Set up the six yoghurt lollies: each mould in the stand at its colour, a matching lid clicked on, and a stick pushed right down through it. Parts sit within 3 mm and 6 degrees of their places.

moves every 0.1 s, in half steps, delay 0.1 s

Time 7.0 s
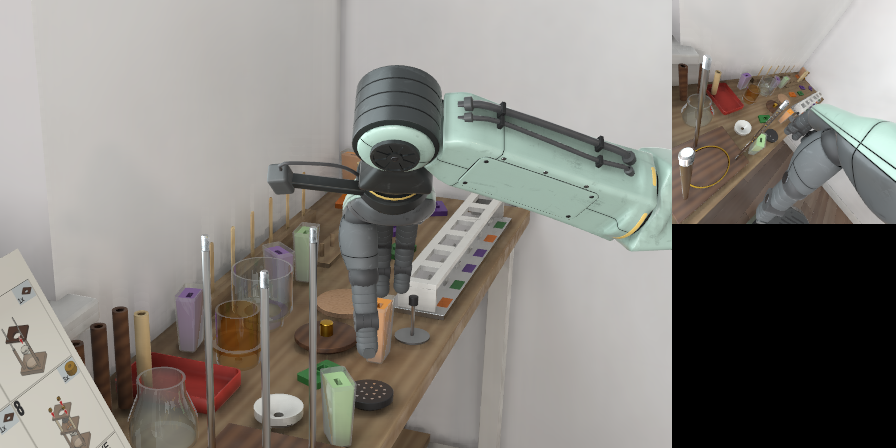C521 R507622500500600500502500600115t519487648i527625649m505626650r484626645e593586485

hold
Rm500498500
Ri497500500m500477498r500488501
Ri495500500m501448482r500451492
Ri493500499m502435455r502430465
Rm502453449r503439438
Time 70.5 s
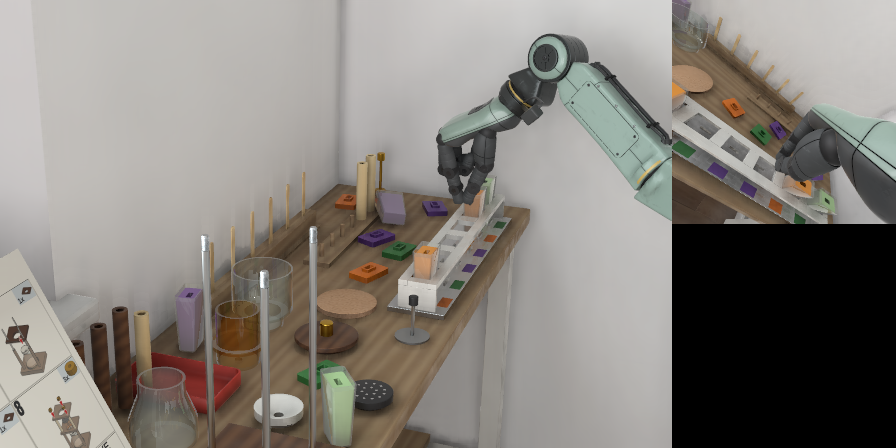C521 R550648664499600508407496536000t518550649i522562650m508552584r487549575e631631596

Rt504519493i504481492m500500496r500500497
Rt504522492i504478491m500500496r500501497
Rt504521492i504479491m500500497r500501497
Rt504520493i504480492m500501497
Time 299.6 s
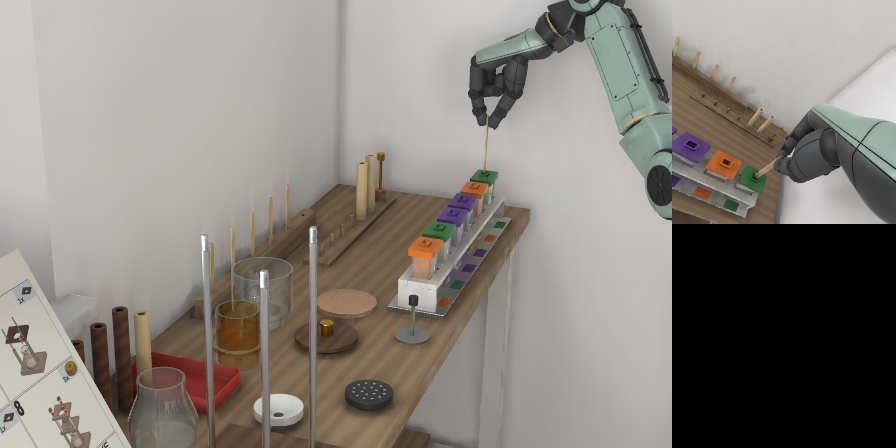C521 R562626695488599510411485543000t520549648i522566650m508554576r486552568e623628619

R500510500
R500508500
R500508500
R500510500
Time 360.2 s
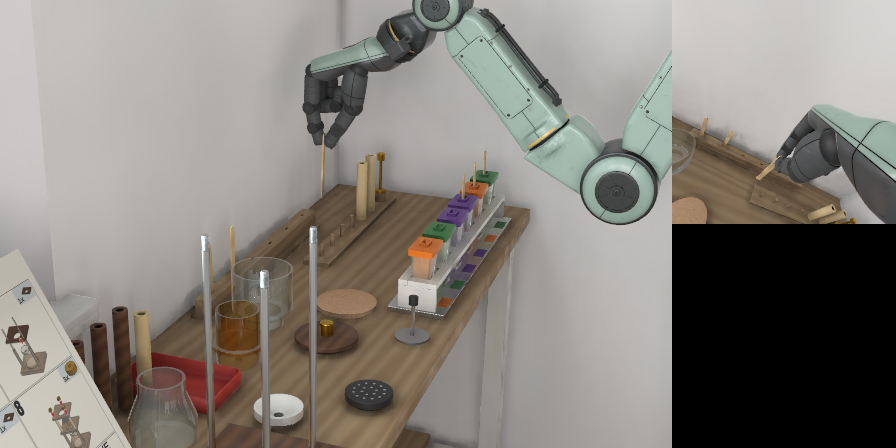C521 R500618641482598504412482544000t519550648i522565650m508554576r486552568e598624607

R568502514
R568502514
R568502514
R568502514
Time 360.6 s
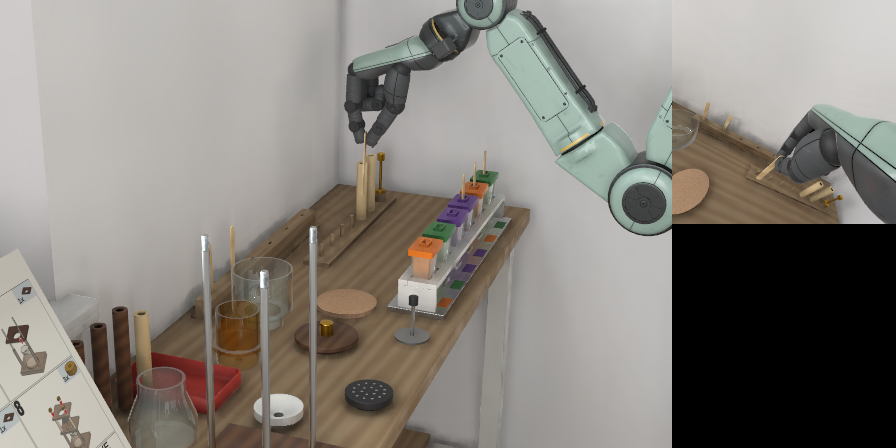C521 R515618644482598504412482544000t519550648i522565650m508554576r486552568e608628606

R568500514
R568500514
R567502514
R565504515
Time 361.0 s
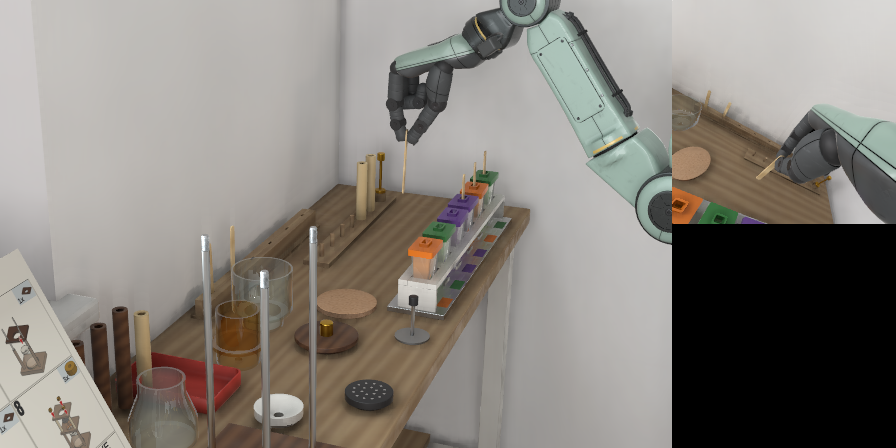C521 R528618646482598504412482544000t519550648i522565650m508554576r486552568e616629604

R562506511
R556508507
R545512504
R534516501t503512495i502487495
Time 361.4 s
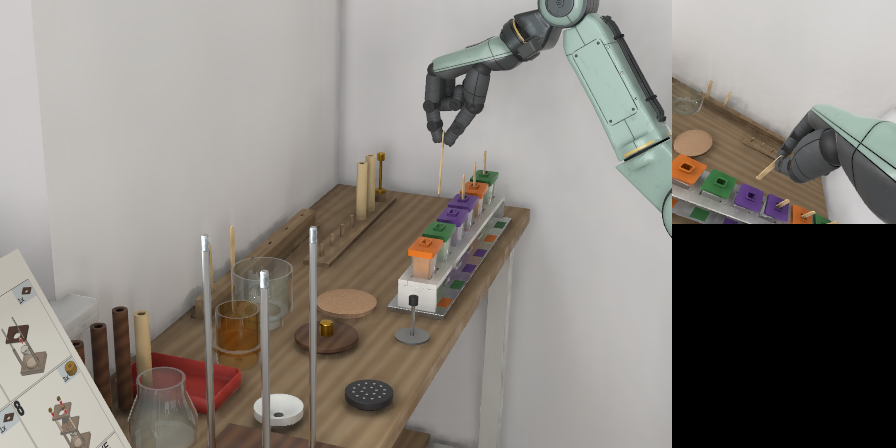C521 R541620649482598504412482544000t519550648i522565650m508554576r486552568e624631601

R522516498
R512512497
R504506499
hold
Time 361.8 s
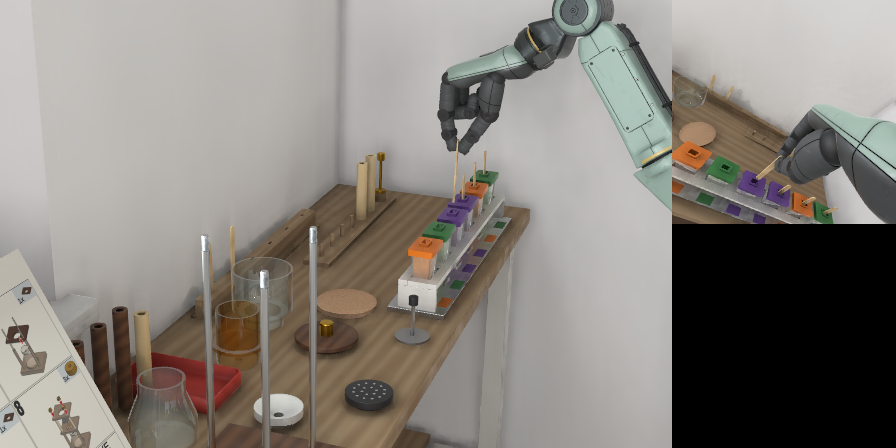C521 R545623648483598504412483544000t519549648i522565649m508554576r486552568e630631597

hold
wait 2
R500502500
R498504499502502499500
R498508499501502498500
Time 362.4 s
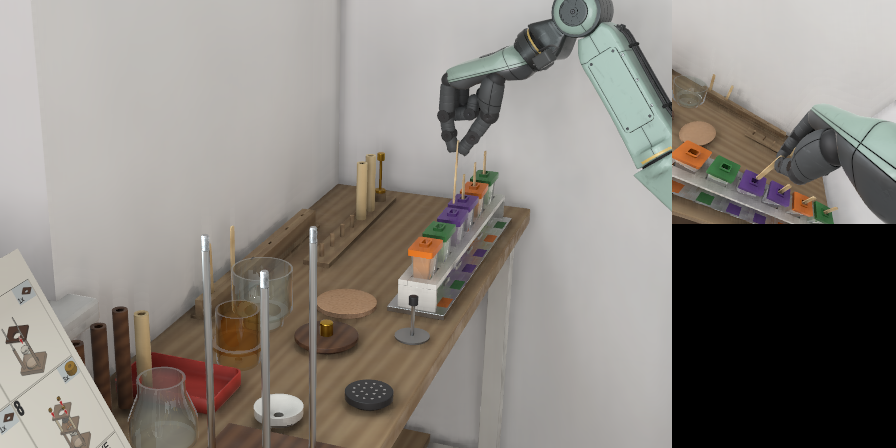C521 R545623648483598504412483544000t519549648i522565649m508554576r486552568e630631596

R498510499
R498510499
R500508500
R500508500
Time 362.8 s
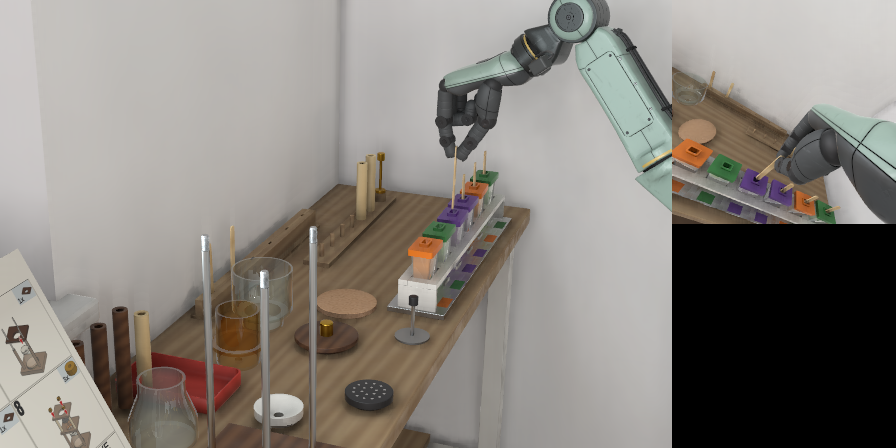C521 R545625648484599504412484545000t519549648i522565649m508554576r486552568e631631596

R500510500
R500512500
R500512500
R499510498
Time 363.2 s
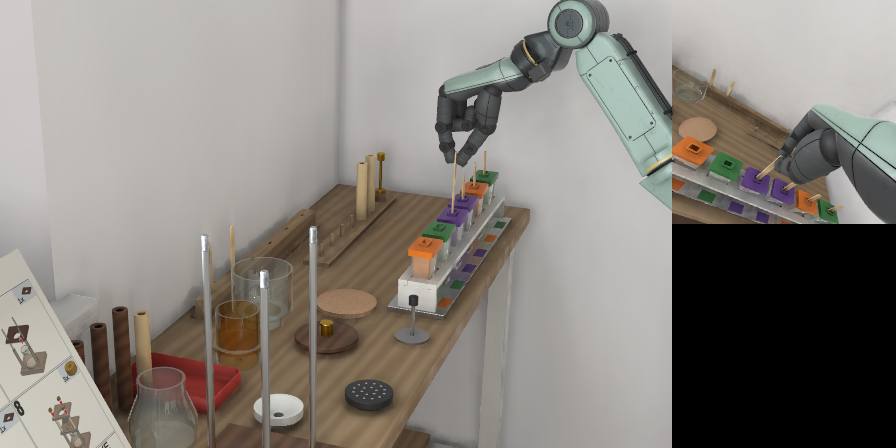C521 R545628648484599504412484545000t519549648i522565649m508554576r486552568e632632594

R499510498
R500510500
R500510500
R500510500
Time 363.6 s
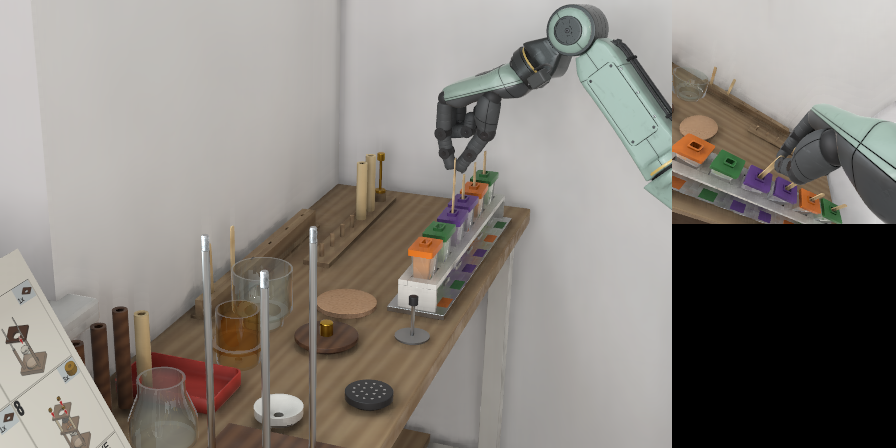C521 R545630648484599505412484545000t519549648i522565649m508554576r486552568e634632593

R500510500
R500510500
R500510500
R500510500
